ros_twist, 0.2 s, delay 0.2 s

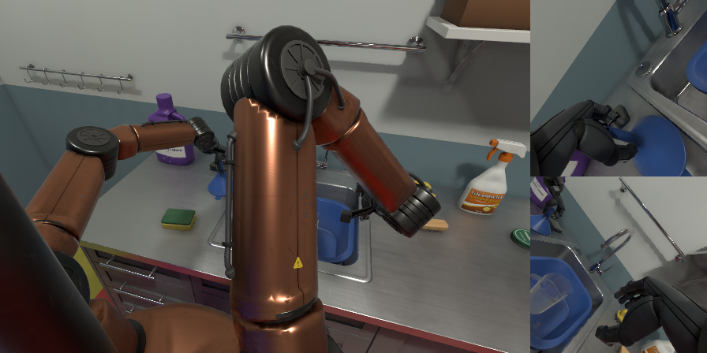R 469 -266 1129, 34 6 -94, 92 18 35, 49, tips 13 8 104, 17 70 105, 4 70 105, -10 70 102. L 699 200 1000, -1 0 -100, -100 -1 1, 33, tips 13 -17 104, 18 -62 105, 3 -62 105, -11 -63 102. Camera -73 -175 1567, 78 21 -58, 27 -96 1

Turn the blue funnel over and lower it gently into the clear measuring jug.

right_twist: {linear: {x: 0.000, y: 0.000, z: 0.000}, angular: {x: 0.00, y: 0.00, z: 0.00}}
right_gripper: {position: 0.049}
right_thumb: {thumb_x: 0.000, thumb_y: 0.000, thumb_z: 0.000}
right_index: {index_x: 0.000, index_y: 0.000, index_z: 0.000}
right_middle: {middle_x: 0.000, middle_y: 0.000, middle_z: 0.000}
right_ring: {ring_x: 0.000, ring_y: 0.000, ring_z: 0.000}
left_twist: {linear: {x: 0.000, y: 0.000, z: 0.000}, angular: {x: 0.00, y: 0.00, z: 0.00}}
left_gripper: {position: 0.020}
left_thumb: {thumb_x: 0.001, thumb_y: -0.010, thumb_z: 0.000}
left_index: {index_x: 0.000, index_y: 0.020, index_z: 0.000}
left_middle: {middle_x: 0.000, middle_y: 0.016, middle_z: 0.000}
left_ring: {ring_x: 0.000, ring_y: 0.021, ring_z: 0.000}
